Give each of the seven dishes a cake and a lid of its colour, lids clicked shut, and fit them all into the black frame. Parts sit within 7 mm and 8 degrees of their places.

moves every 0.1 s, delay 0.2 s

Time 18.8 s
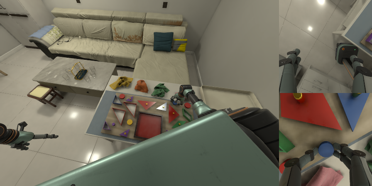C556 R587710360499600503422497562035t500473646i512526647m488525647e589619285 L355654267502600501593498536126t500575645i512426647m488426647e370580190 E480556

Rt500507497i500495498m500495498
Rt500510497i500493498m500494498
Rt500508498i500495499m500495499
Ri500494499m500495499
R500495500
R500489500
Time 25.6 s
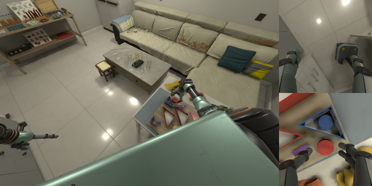C556 R588701368500600503462497592068t500457645i512542647m488542647e589616291 L355654267502600501593498536126t500575645i512426647m488426647e369580190 E480556

R500499498500500500500
R500499499
hold
R501501500
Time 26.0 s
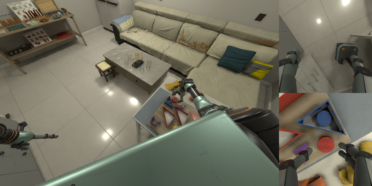C556 R589701368500600503464497593068t500457645i512542647m488542647e589616291 L355654267502600501593498536126t500575645i512426647m488426647e370579190 E480556

R500508499
R500516499
R500518499
R500515500t500503500i500497500m500497500
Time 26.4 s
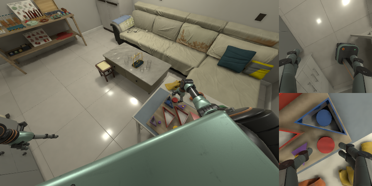C556 R589705368500600503464497593068t500457645i512542647m488542647e587616292 L355654267502600501593498536126t500575645i512426647m488426647e370580190 E480556

R501509500t500504500
R500506499t500503500i500497500m500497500
R501503499t500505500i500495500m500495500
Rt500505500i500495500m500495500
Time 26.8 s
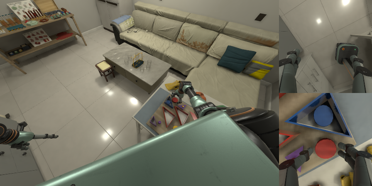C556 R589710368500600503464497593063t500460646i512540647m488540647e584616294 L355654267502600501593498536126t500575645i512426647m488426647e370579190 E480556

Rt500505500i500495500m500495500
R500499499t500505500i500495500m500495500
Rt500505500i500495500m500495500
Rt500501500i500499500m500495500
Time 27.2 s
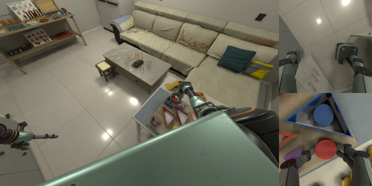C556 R589710368500600503464497593052t500465646i512534647m488534647e584616295 L355654267502600501593498536126t500575645i512426647m488426647e370579190 E480556

Rt500502500i500499500m500499500
Rt500506499i500495499m500496499
Rt500511498i500492499m500493499
Rt500512497i500491498m500492498
Rt500512497i500490498m500491498
R501498499
R500491498
R499482496
R495475487501501500500
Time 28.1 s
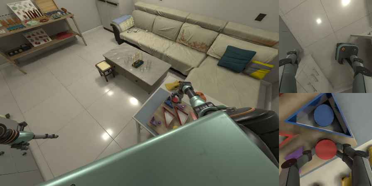C556 R589709368500600503464497593049t500467645i512533647m488533646e585617294 L355654267502600501593498536126t500575645i512426647m488426647e370579190 E480556

R490473475501503500500
R481481459500504500500
R474491449499505500500
R469498443499505501500
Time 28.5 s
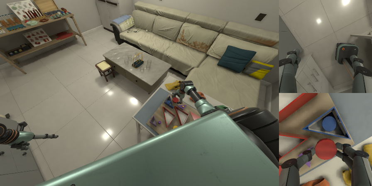C556 R585700359501600504467497594049t500467645i512533647m488533646e595617281 L355654267502600501593498536126t500575645i512426647m488426647e369579190 E480556

R468500444500505501500
R469500444500505501500
R473499449500505501500
R480498461499504500500
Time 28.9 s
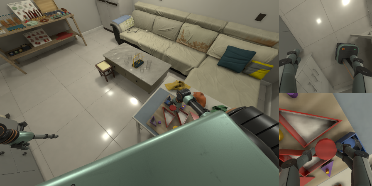C556 R572699336501600504474496596049t500467645i512533646m488533646e600618262 L355654267502600501593498536126t500575645i512426647m488426647e370580190 E480556

R487499476499503500500
R494499489
hold
hold
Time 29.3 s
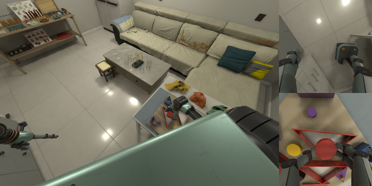C556 R565699325501600503478497598049t500467645i512533646m488533646e599619253 L355654267502600501593498536126t500575645i512426647m488426647e370580191 E480556

R501500499
R501500499
R501504499
R501509500
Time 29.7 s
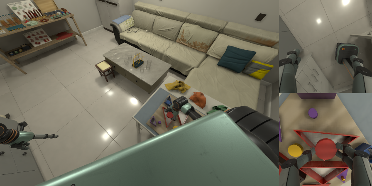C556 R565699324501600503478497598049t500467645i512533646m488533646e599619253 L355654267502600501593498536126t500575645i512426647m488426647e370580190 E480556

R500513501
R500514500
R500510499
R501506499t500509498i500493499m500493499
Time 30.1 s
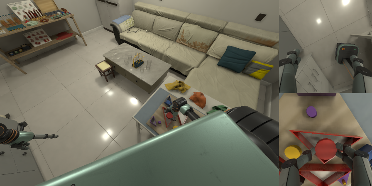C556 R565704325501600503478497598049t500467645i512533646m488533646e596621253 L355654267502600501593498536126t500575645i512426647m488426647e370580190 E480556

Rt500503500i500498500m500498500
Rt500499500i500501500m500501500
Rt500497500i500502500m500502500
Rt500496500i500503500m500503500
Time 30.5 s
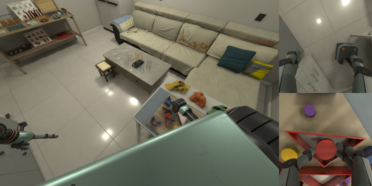C556 R565705325501600503478497598051t500466645i512534647m488534647e595622252 L355654267502600501593498536126t500575645i512426647m488426647e370580190 E480556

Rt500495500i500503500m500504500
Ri500503500m500504500
Rt500495500i500502500m500505500
Rt500495500i500501500
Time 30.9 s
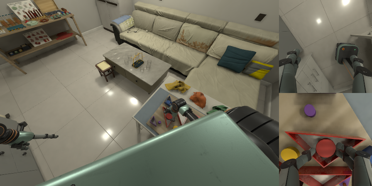C556 R565705325501600503478497598055t500464645i512537647m488535646e595622252 L355654267502600501593498536126t500575645i512426647m488426647e370580190 E480556

Rt500495500m500505500
R501499499t500495500
R501493500t500495500m500505500
R500488500t500502501i500496500m500497501
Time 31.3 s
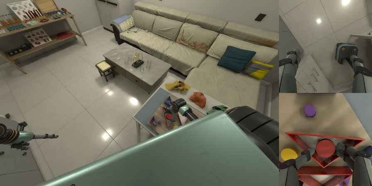C556 R565705325501600503478497598058t500462645i512538647m488537646e595622252 L355654267502600501593498536126t500575645i512426647m488426647e370580190 E480556

R497488497t500511500i500488500m500489500
R491492493t500512500i500488500
R479496487t500501500i500499500m500499500
R467498481t500505499i500496499m500496499
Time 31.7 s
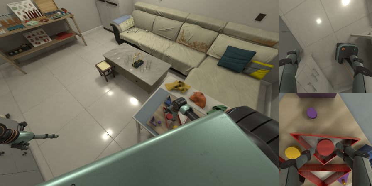C556 R564701324501600503478497598045t500468645i512530647m488531647e596621251 L355654267502600501593498536126t500575645i512426647m488426647e370580190 E480556

R460498477t500503500i500497500m500497500
R461498476i500496499m500496499
R468499480t500506499i500494499m500495499
R480499488t500501500i500499500m500498500
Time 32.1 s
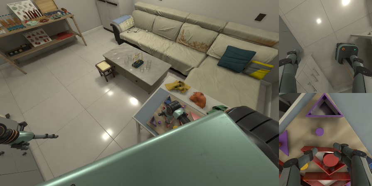C556 R549701315501600503478497598038t500472645i512527646m488528646e581627242 L355654267502600501593498536126t500575645i512426647m488426647e370580190 E480556

R491500495t500503499i500498500m500498500
Rt500499501i500501501m500500501
hold
R502499500
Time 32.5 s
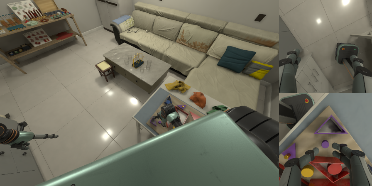C556 R543701312501600503478497598033t500475645i512524646m488526646e574628238 L355654267502600501593497536126t500575645i512426647m488426647e370580191 E480556

R501501499
R501509498
R501517498
R502519499
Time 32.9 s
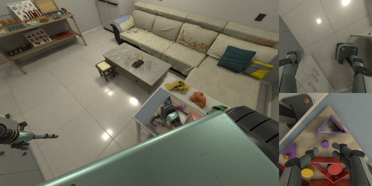C556 R543702312501600503478497598035t500474646i512525647m488526647e574628238 L355654267502600501593498536126t500575645i512426647m488426647e370580190 E480556

R501516499t500503500i500497500m500496500
R501511499t500504499i500497499m500498499
R501506499t500503500i500497500m500497500
Rt500503499i500497499m500498499
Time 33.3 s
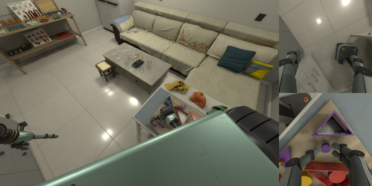C556 R543709312501600503478497598031t500475646i512524647m488524647e572629238 L355654267502600501593498536126t500575645i512426647m488426647e370580190 E480556

Rt500506498i500495499m500495499
Rt500501500i500499500m500499500
Rt500504500i500498500m500498500
Rt500502501i500497501m500497501
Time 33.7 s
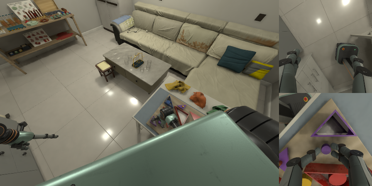C556 R543710312501600503478497598023t500480644i512520646m488521646e572629238 L355654267502600501593498536126t500575645i512426647m488426647e370580190 E480556

Rt500503501
R501500499t500503501i500496501m500496501
Rt500499500i500501500m500495500
Rt500502499i500498499m500499499
Rt500506498i500494498m500496499
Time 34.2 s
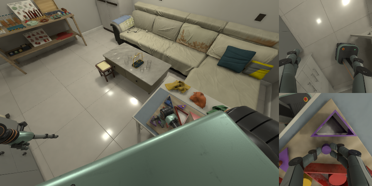C556 R543710312501600503478497598020t500482646i512518647m488518647e572629238 L355654267502600501593498536126t500575645i512426647m488426647e370580190 E480556

R501499499t500509497i500493498m500496498
R501494499m500495498
R500487500m500494498
R494479501500498501500i500493498
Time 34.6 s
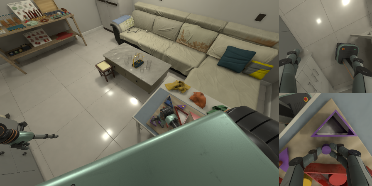C556 R543709312501600503478497598018t500482645i512518647m488518647e572629238 L355654267502600501593498536126t500575645i512426647m488426647e370580190 E480556

R485475501500496501500t500508497
R474479502500494500500
R466486503500493500500
R471493503500495500500
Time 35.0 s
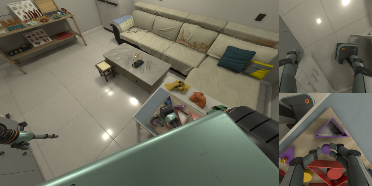C556 R539701312500600503474497597018t500483645i512517647m488517646e566630237 L355654267502600501593498536126t500575645i512426647m488426647e370580190 E480556

R480497502500496500500t500509497m500494498
R492500501i500492498
hold
Ri500492497m500493498
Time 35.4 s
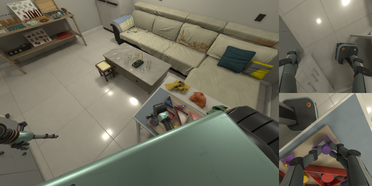C556 R528699313500600503468497595018t500483645i512518647m488517646e556631237 L355655267502600501593497536126t500575645i512426647m488426647e371580190 E480556

hold
Rt500510497
R501504499t500510496i500492497
R501507499
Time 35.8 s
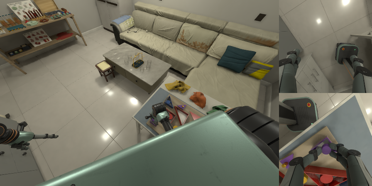C556 R528699313500600503467497594017t500483645i512517647m488517646e555631237 L355654267502600501593498536126t500575645i512426647m488426647e370580190 E480556

R501508499i500491497
R501505499t500510496m500492497
R502503499
R501502499t500508497i500493498m500494498
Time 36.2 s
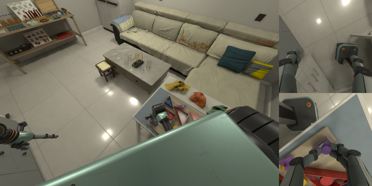C556 R528702313500600503467497595017t500483645i512517647m488517646e556631237 L355654267502600501593497536126t500575645i512426647m488426647e370580190 E480556

Rt500503499i500498499m500498499
Rt500499500i500501500m500501500
Rt500498500i500502500m500502500
Rt500497500i500503500m500503500
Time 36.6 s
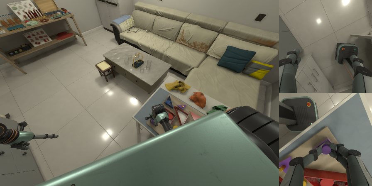C556 R528702313500600503467497595019t500482645i512518647m488518646e556631237 L355654267502600501593498536126t500575645i512426647m488426647e370580190 E480556

Rt500497500i500504500m500504500
Rt500497500
Rt500497500i500502500m500502500
R502499499t500496500i500503500m500503500
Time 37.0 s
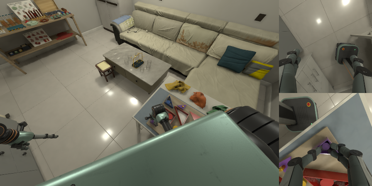C556 R528702313500600503467497595027t500478645i512522647m488522646e555631237 L355654267502600501593498536126t500575645i512426647m488426647e370580190 E480556

R504497498500501500500t500488500i500511500m500511500
R508495497t500484500i500515500m500516500
R521496494500503500500
R535499490500506500500
R547500486500509500500
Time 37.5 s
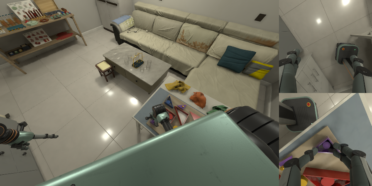C556 R530701312500600503469497595050t500466646i512533647m488533647e560630236 L355654267502600501593497536126t500575645i512426647m488426647e370580190 E480556

R555500483500510500500
R559499482500511500500i500501500
R559499482500511500500
R556500482500510501500
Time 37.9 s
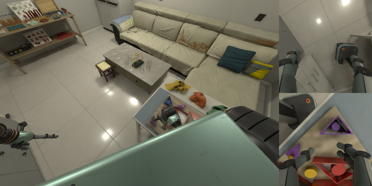C556 R550701307501600503481497598059t500461645i512537647m488538646e587622234 L355654267502600501593498536126t500575645i512426647m488426647e370580190 E480556

R552500483500509501500
R538499487500507500500
R524499492500504500500
R512499496500502500500
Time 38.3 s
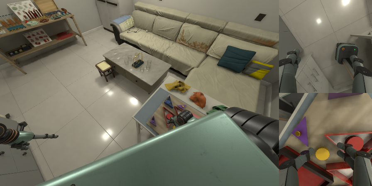C556 R572701300501600503495497600060t500461645i512538647m488538646e611604238 L355654267502600501593498536126t500575645i512426647m488426647e370580191 E480556

hold
hold
hold
R501510499
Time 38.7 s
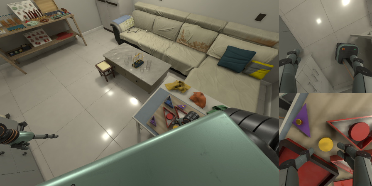C556 R576701298501600503498497600060t500461645i512538647m488538646e615601239 L355654267502600501593498536126t500575645i512426647m488426647e370580190 E480556

R501519499
R500520499
R500515500t500503500i500497500m500497500
R500510499t500504500
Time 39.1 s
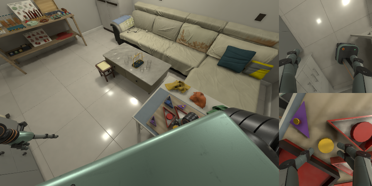C556 R576706298501600503498497600060t500461645i512538647m488538646e610606237 L355654267502600501593498536126t500575645i512426647m488426647e370580190 E480556

R501506499t500503500i500497500m500497500
R501503499t500505500i500495500m500495500
Rt500505500i500495500m500495500
Rt500505500i500495500m500495500
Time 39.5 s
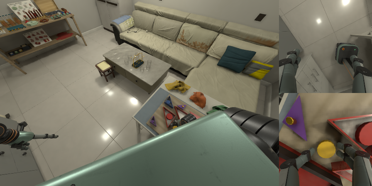C556 R576710298501600503498497600054t500464645i512535647m488536646e607608236 L355654267502600501593498536126t500575645i512426647m488426647e370580190 E480556

Rt500505500i500495500m500495500
Rt500505500i500495500m500495500
Rt500501500i500498500m500495500
Rt500504499i500497499m500498499
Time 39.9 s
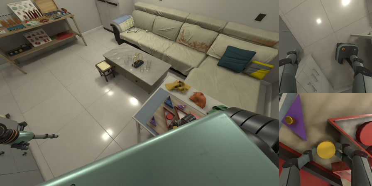C556 R576710298501600503498497600043t500469646i512530647m488530647e607608236 L355654267502600501593498536126t500575645i512426647m488426647e370580190 E480556

Rt500508498i500494499m500495499
R501500499t500512497i500491498m500493498
Ri500492498
Rt500512497i500491498m500491498
R501498500
R500491500
R498482502501499500500
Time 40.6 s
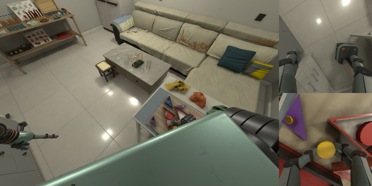C556 R576710298501600503498497600041t500471645i512529647m488529646e607608236 L355654267502600501593498536126t500575645i512426647m488426647e370580191 E480556

R490476508501494500500
R481474516500488500500
R468482526500482500500
R460491532500479500500
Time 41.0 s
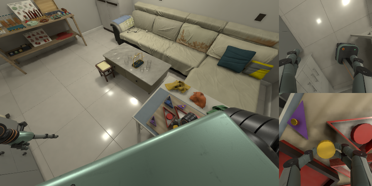C556 R573703300501600504492496600041t500471645i512529647m488529646e610606238 L355654267502600501593498536126t500575645i512426647m488426647e370580191 E480556

R464497526500483500500
R476498516500488500500
R489499507
R498500502500498500500
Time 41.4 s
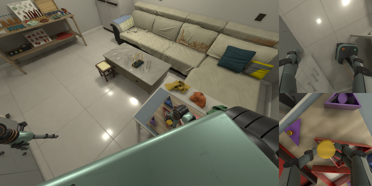C556 R559699311500600503468497595041t500471645i512529647m488529646e595620241 L355654267502600501593498536126t500575645i512426647m488426647e370580190 E480556

hold
hold
hold
B497495494
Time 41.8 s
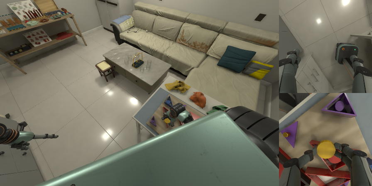C556 R557699312500600503464497593041t500471645i512529647m488529646e593621241 L355654267502600501593498536126t500575645i512426647m488426647e370580190 E480556

B493487483
B487476469
B482467458
B476458446
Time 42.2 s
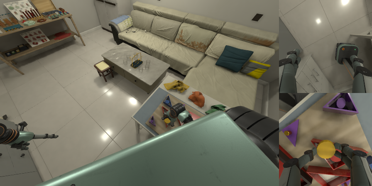C556 R559699312501600503465497593041t500471645i512529647m488529646e598620240 L356655267503600501593497536126t500575645i512426647m488426647e373580192 E480556

B472453438
B467447429
B465443424
B464442421
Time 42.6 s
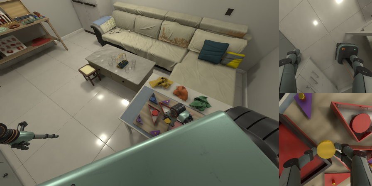C556 R558699312500600503464497593041t500471645i512529647m488529646e598620237 L355654267502600501593498536126t500575645i512426647m488426647e373579193 E480556

B462440418
B463441420
B465443424
B468447430
